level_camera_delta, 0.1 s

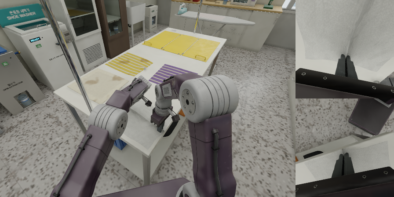R 65 611 403, -1 100 0, -64 0 -77, 2. L -121 607 555, -37 88 30, -64 0 -77, 2. Camera 1474, 0 69 72, 100 0 0

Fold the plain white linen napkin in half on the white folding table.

R501491501500500499499 L500491501500500499499
